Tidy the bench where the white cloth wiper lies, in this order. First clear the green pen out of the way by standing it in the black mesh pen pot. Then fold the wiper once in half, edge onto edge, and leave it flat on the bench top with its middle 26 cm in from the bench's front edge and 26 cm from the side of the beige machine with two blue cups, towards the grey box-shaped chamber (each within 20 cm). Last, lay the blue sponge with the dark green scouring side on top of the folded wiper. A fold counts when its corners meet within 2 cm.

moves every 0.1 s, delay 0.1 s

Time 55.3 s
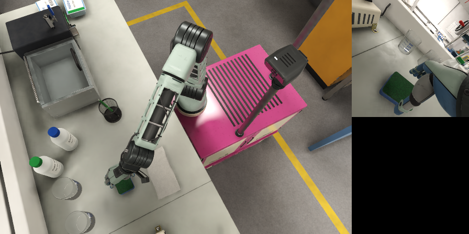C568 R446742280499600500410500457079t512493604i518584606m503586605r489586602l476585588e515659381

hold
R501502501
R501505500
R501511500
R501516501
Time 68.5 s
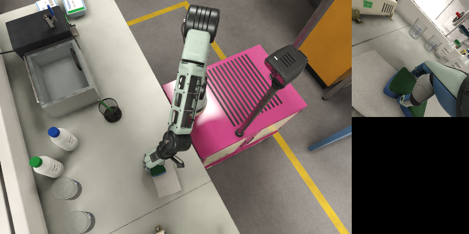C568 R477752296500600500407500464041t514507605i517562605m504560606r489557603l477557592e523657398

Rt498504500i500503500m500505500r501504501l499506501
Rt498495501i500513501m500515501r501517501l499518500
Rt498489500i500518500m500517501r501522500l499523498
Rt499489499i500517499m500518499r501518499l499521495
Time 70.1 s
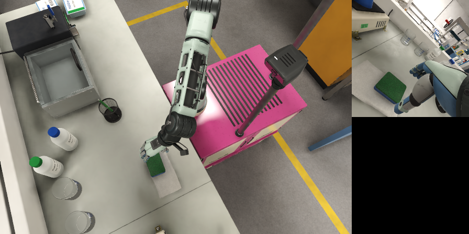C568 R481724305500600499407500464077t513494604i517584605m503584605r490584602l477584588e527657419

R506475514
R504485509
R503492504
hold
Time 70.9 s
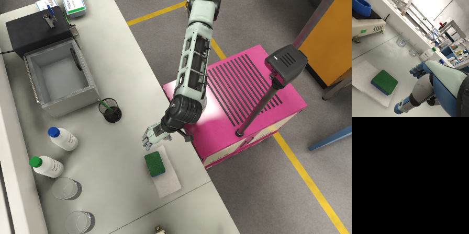C568 R483714310500600500407500464077t513494604i517584605m503584605r490584602l477584588e528658424

hold
hold
hold
hold
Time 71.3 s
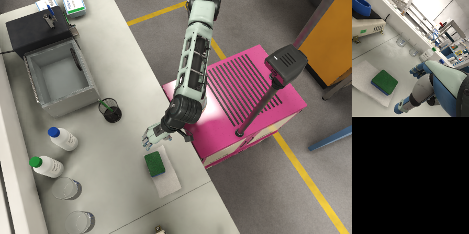C568 R483715310500600500407500464077t513494604i517584605m503584605r490584602l477584588e528658424

done
